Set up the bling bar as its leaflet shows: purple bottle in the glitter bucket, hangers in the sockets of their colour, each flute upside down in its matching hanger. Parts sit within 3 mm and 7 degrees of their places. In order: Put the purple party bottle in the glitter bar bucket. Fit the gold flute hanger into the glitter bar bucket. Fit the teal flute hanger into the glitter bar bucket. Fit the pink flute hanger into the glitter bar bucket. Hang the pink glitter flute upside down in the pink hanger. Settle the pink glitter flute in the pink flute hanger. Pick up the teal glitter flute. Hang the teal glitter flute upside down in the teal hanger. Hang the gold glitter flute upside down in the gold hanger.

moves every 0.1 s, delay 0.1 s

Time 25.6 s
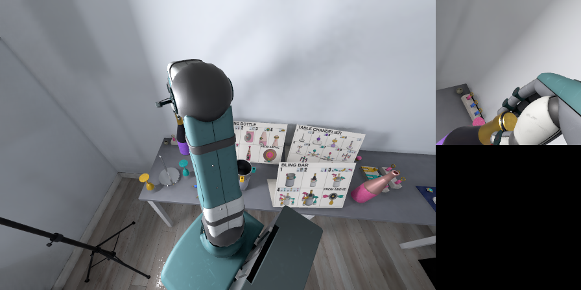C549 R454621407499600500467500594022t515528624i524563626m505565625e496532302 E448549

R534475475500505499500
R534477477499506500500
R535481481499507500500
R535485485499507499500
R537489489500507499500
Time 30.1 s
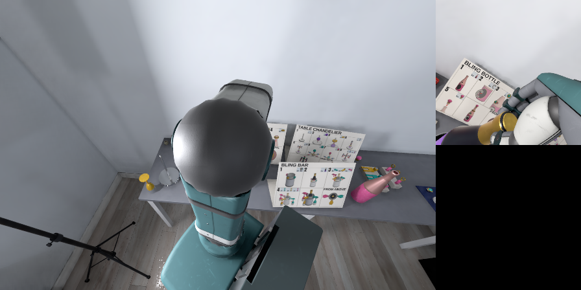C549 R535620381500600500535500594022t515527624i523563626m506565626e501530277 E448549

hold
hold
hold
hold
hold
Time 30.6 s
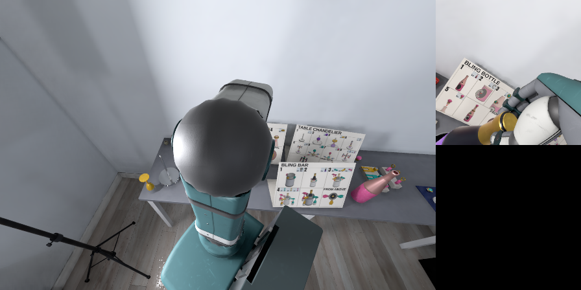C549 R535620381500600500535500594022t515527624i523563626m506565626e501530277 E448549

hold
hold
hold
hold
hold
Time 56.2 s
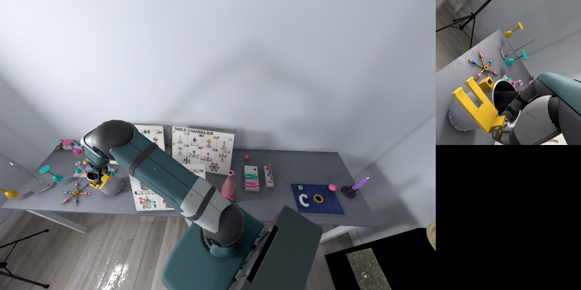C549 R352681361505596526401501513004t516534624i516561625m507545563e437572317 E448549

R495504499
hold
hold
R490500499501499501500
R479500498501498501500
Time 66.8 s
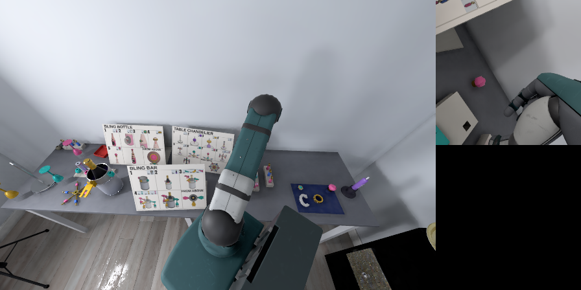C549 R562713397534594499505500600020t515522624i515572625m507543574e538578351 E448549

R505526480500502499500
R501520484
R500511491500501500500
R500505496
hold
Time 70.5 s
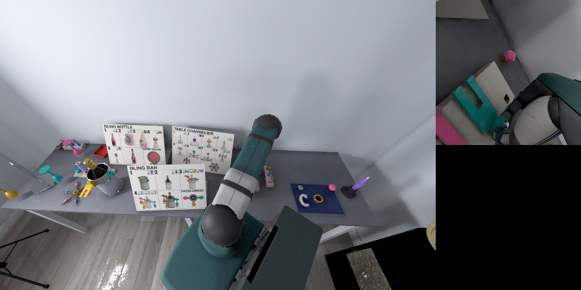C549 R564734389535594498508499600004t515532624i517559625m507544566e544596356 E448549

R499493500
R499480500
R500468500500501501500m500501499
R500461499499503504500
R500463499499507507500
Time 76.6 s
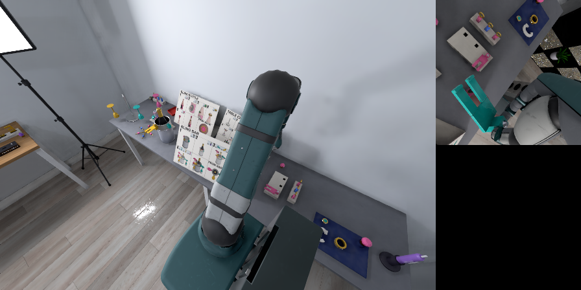C549 R554649380442579520553555436005t517532624i517559625m507545562e524543324 E448549

B549504578
B551504580
B551504580
R499499500 B549504577
B546504570
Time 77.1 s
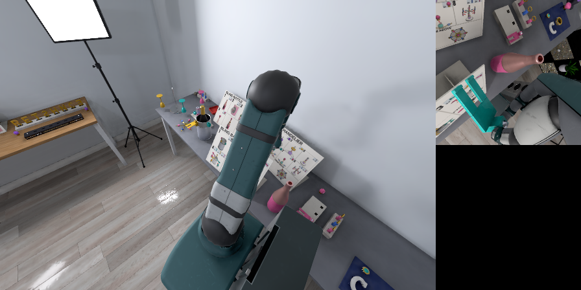C549 R554649380442579520553555436005t517532624i517559625m507545562e524543324 E448549

B540503562
R501500499 B533502550
B525502537
B517501524
B508501510
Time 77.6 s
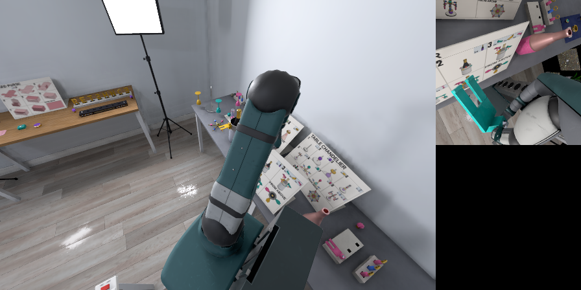C549 R554649381442579520553555436005t517532624i517559625m507545562e527543322 E448549

R503500498 B506501498
B512501490
B523501481
B534500472
R498500502499501500500 B543499463
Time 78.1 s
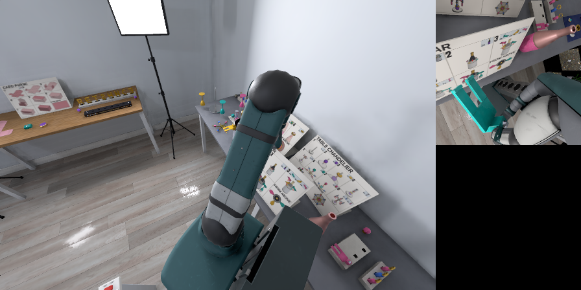C549 R555649380442579520553555436005t517532624i517559625m507545562e526543324 E448549

B551499457
B557498453
B563497447
B568497443
R500500501 B571496443
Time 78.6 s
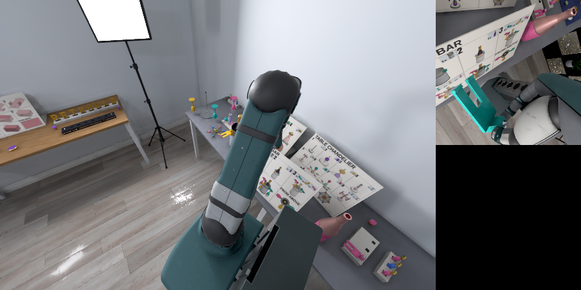C549 R555649380442579520553555435005t517532624i517559625m507545562e526543325 E448549

B573496441
B574496441
B572496443
B569496445
B565496449
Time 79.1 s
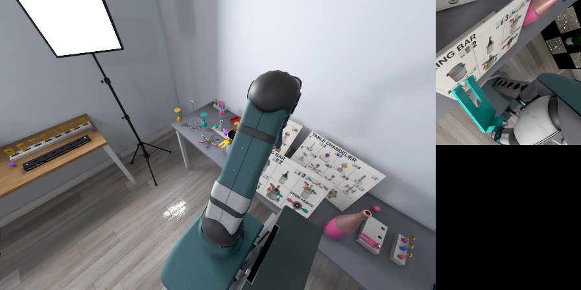C549 R555649380442579520553555435005t517532624i517559625m507545562e526543324 E448549

B560497454
B553497460
B545498466
B536498474
B526499482
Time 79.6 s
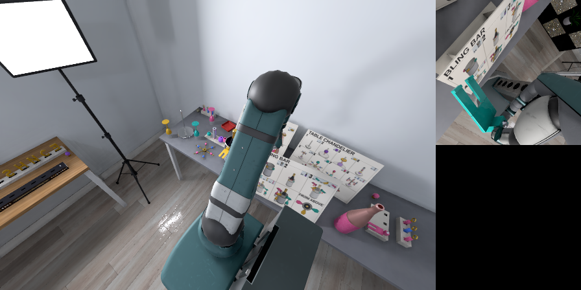C549 R555649380442579520553555435005t517532624i517559625m507545562e527543323 E448549

B517499489
R500499499
hold
hold
hold
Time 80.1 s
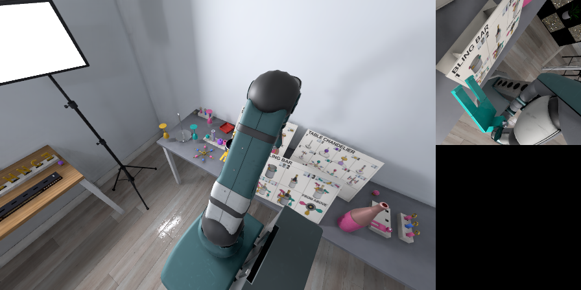C549 R555649380442579520553555435005t517532624i517559625m507545562e527543322 E448549

hold
hold
R500500500
hold
hold
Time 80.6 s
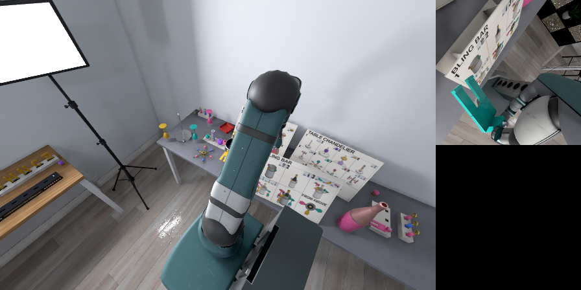C549 R555649380442579520553555435005t517532624i517559625m507545562e527543322 E448549

B501500499
B509500493
B523500482
B539499471
B551499464
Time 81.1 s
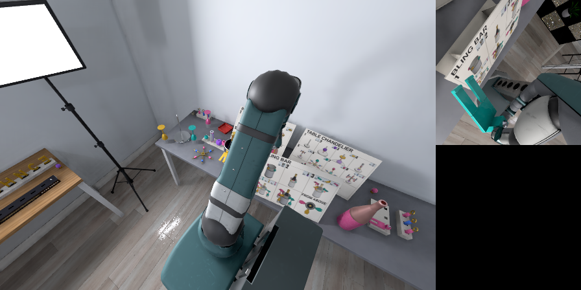C548 R554649381442579520553555435005t517532624i517559625m507545562e525543324 E448549

R498500501 B559498458
R500500500 B561498455
R501500500 B558498456
B550499462
B538499470
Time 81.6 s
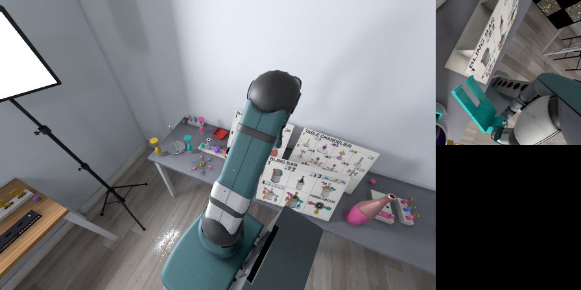C549 R555649380442579520553555435005t517532624i517559625m507545562e527543323 E448549

B522500482
B511500491
R501499499 B513500488
R500500500 B527499476
R498500502 B542499464
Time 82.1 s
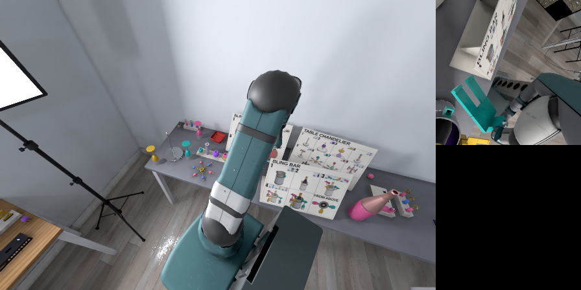C548 R554648381442579520553555435005t517532624i517559625m507545562e525543324 E448549

B553498458
B559498453
B560497451
B555498455
B545498464
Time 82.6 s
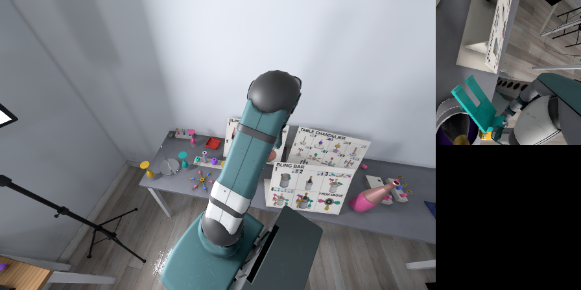C549 R555649380442579520553555435005t517532624i517559625m507545562e526543324 E448549

B532499476
R502500498 B516500487
hold
hold
hold
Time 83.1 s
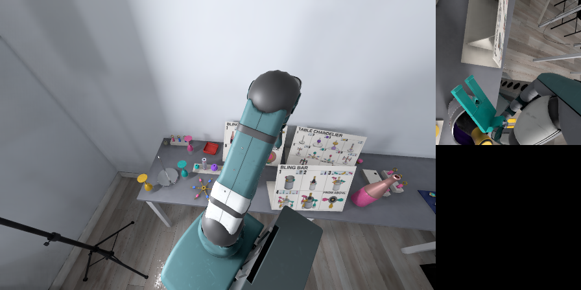C549 R555649380442579520553555435005t517532624i517559625m507545562e528543322 E448549

R499500501
hold
hold
hold
hold
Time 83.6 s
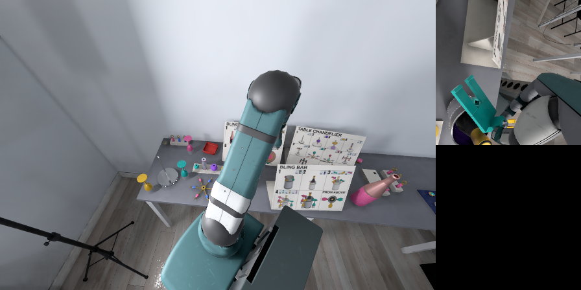C549 R555649380442579520553555435005t517532624i517559625m507545562e527543322 E448549

hold
R499505499498504500500
R499510498495508500500
R498516498492512500500
R498520499490514500500
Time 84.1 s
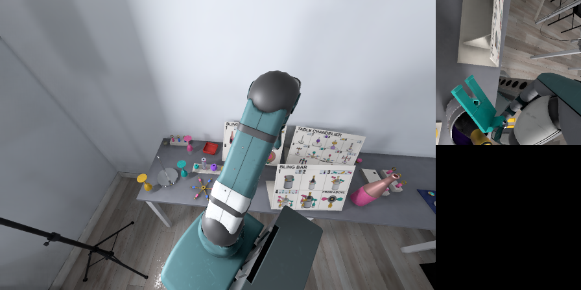C549 R555651380443580520548552429005t517532624i517559625m507545562e529545325 E448549

R496524498489516499500
R495526497487517498500
R494526497486518497500
R494526497486517496500
R494526498486516496500
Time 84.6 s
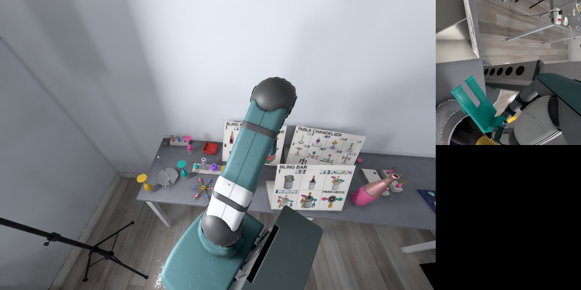C549 R553664379452586518525533409005t517532624i517559625m507545562e533554335 E448549

R494526497486516495500
R495524498486514495500
R496521498488512495500
R496519499489510495500
R497517499491509495500
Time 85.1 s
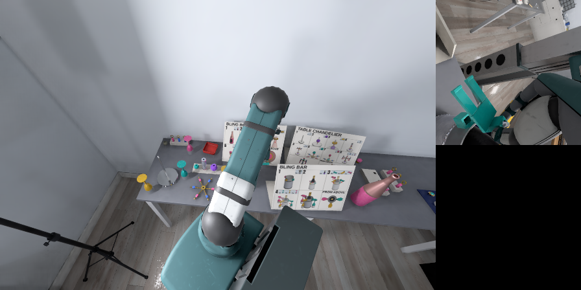C549 R550677377463592507502509400005t517532624i517559625m507545562e535565344 E448549

R498516499492507496500
R499515498494505497500
R499514499496503498500
R500512499
R500508500
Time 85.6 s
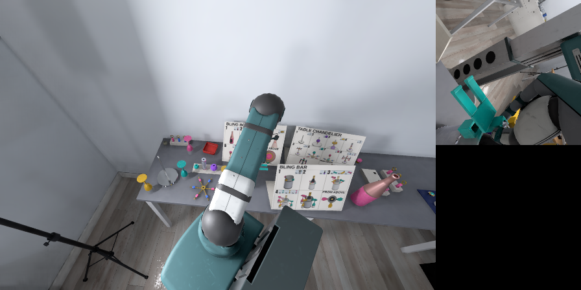C549 R550685377468595500492497400005t517532624i517559625m507545562e536572349 E448549

hold
hold
hold
R500500500500500500500
R501501500499501499500
R501502500
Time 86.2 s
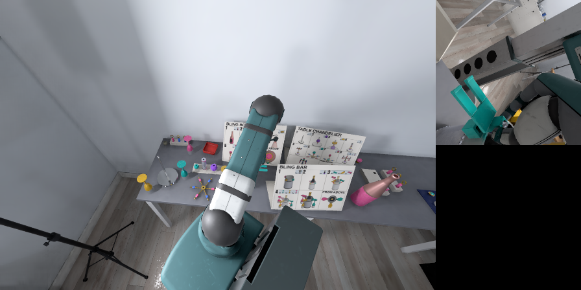C549 R550686377468595500492497400005t517532624i517559625m507545562e537573349 E448549

R500502499
R500502499500500500500
R500502499
R500503500
R500503500
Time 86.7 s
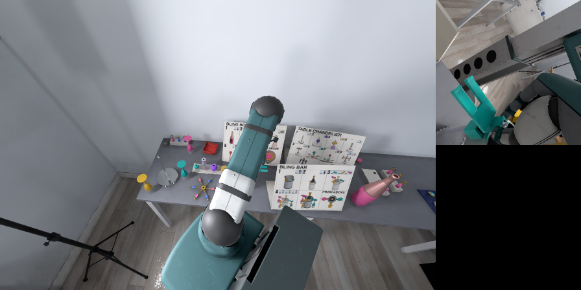C549 R550687376468595500491497400005t517532624i517559625m507545562e537574350 E448549

R500503500
R500504500
R500505500
R500505501
R500505501
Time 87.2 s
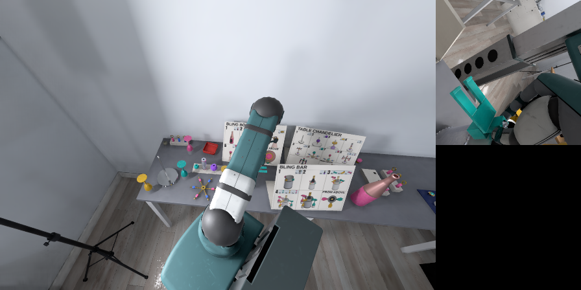C549 R550690377468595500491497400005t516532624i517559625m507545562e537576350 E448549

R500506500
R500506499
R500505499
R499504500
R499503500t502517495
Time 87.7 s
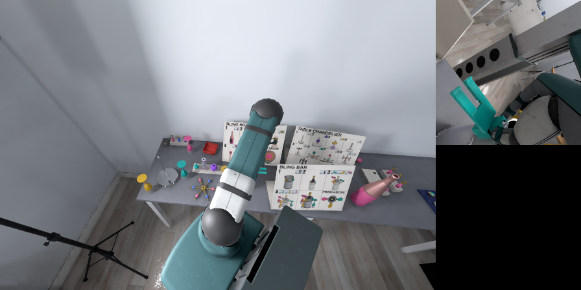C549 R550692376468595500491497400005t516532624i517559625m507545562e538577351 E448549

R499502500
R500501500
hold
hold
R500500500t501509498i500491497
R500499500t501500500i500499500
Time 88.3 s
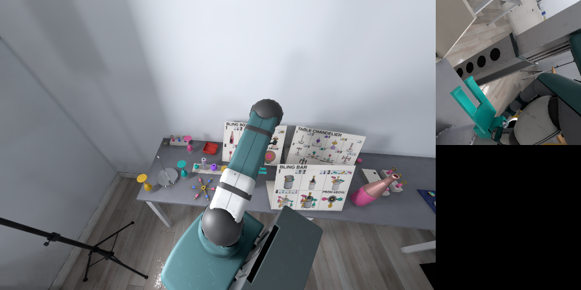C549 R550693377468595500491497400006t516532624i517559625m507545562e538578351 E448549

Rt500498500i500502500
R500497500t500496500i501504500
R500490500t500493500i500509500m500500502
R501480500t499493500i499509500m500498507
R501471501501499501500t499497500i498506500m500498507
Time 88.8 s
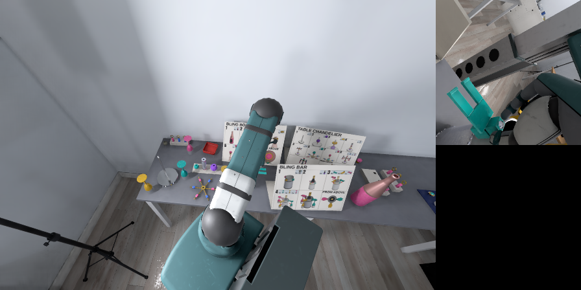C549 R550689377468595500491497400017t516525625i517568626m507545565e537575350 E448549

R502468501503497502500m499498508
R502476502506494503500i499500500m499500506
R503487502510491505500m500500502
R504493502513487506500m500501502
R506494503516484507500
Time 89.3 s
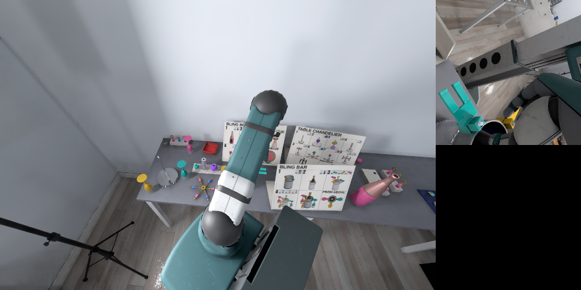C549 R551678378462592508504511401018t515524625i515570626m506543573e536565344 E448549

R506494504517482507500
R507495504517481506500m500500501
R507495504517480505500
R507494504517480504500
R506494504515480502500
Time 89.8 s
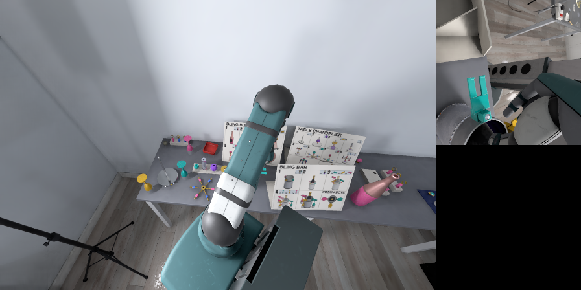C549 R554675380448583519533540415018t515524625i515570626m506543574e536558337 E448549

R505495505513481501500
R504495505511483501500
R503495504510485500500
R503496503508488500500
R502498502506490500500
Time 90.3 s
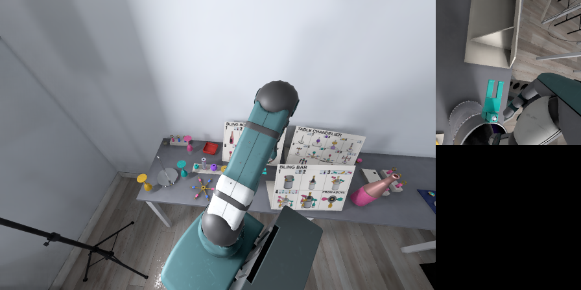C549 R556673382441578518554556437018t515524625i515570626m506543574e535554333 E448549

R502499502504494500500
hold
hold
hold
R500500500500500500500 B498500502
B493500506
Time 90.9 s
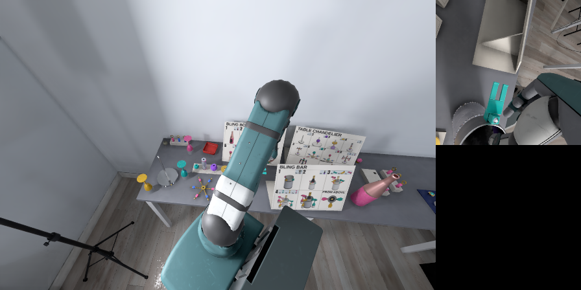C549 R557672383440578518558558442018t515524625i515570626m506543574e535553333 E448549

B484500512
B475500519
B466499527
R500499499 B458499534
B451498538
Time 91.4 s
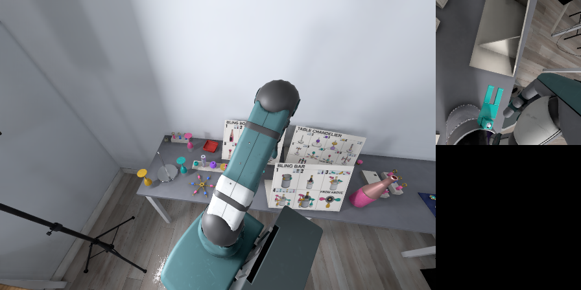C549 R557672383440578518558558442018t515524625i515570626m506543574e536553331 E448549

B444498542
B439497546
B434497549
B430496552
B427496554
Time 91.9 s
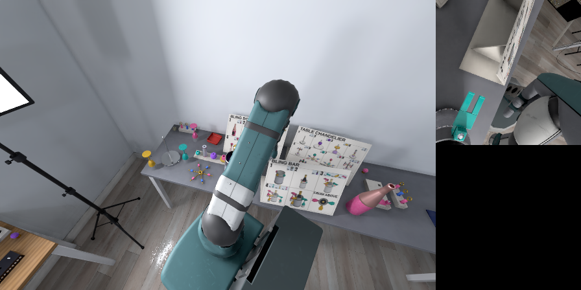C549 R557672383440578518558558442018t515524625i515570626m506543574e536553331 E448549

B425496554
B424496554
B425496554
B427496553
B429496550
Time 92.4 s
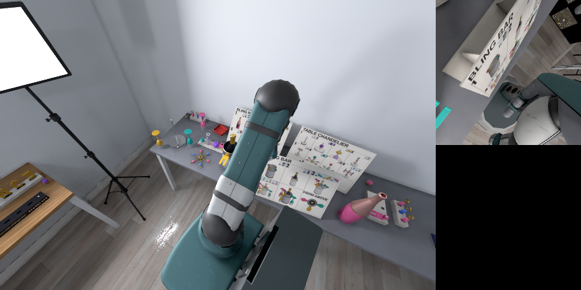C549 R556672383440578518558558442018t515524625i515570626m506543574e536553331 E448549

B432496548
B437497544
B443497540
B449498535
B457498531
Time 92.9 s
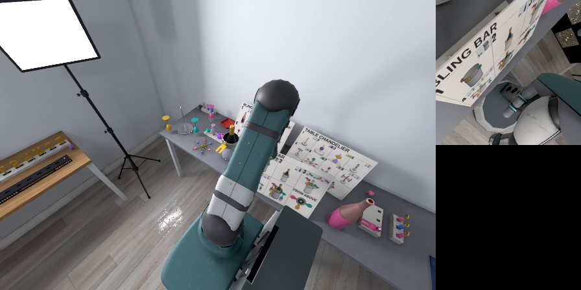C549 R556672383440578518558558442018t515524625i515570626m506543574e535553332 E448549

B464498524
B473499519
R500501501 B481499511
B490499506
R499500501 B494499501
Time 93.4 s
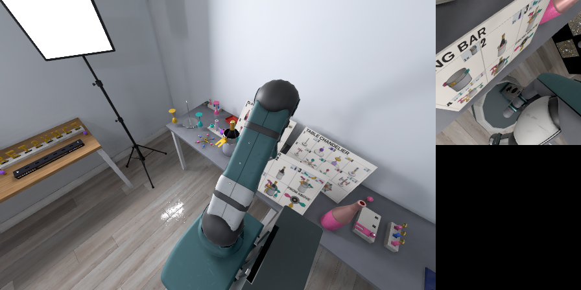C549 R557672383440578518558558442018t515524625i515570626m506543574e535553333 E448549

B490499492
B478500482
B466500470
R505500497 B455501459
R503500498 B447502451
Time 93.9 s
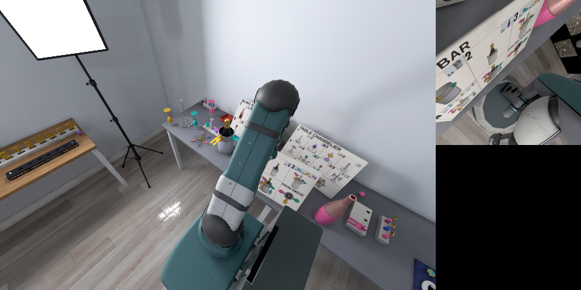C549 R557672383440578518558558442018t515524625i515570626m506543574e537553331 E448549

B440503444
B434503440
B430504437
B429505435
B430505437
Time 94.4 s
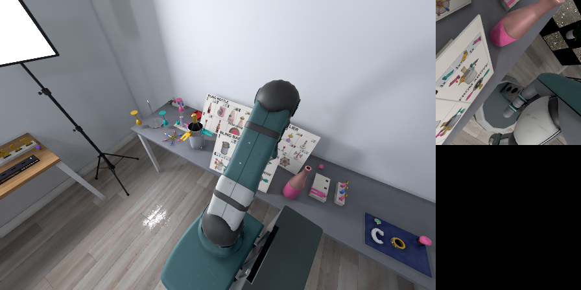C549 R557672383440578518558558442018t515524625i515570626m506543574e539553330 E448549

B432504442
B437504447
B443504451
B452503459
B462502469
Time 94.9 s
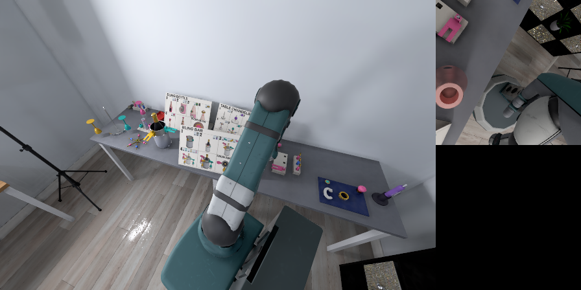C549 R557672383440578518558558442018t515524625i515570626m506543574e537553331 E448549

B473502479
B484501488
R497500502
hold
hold
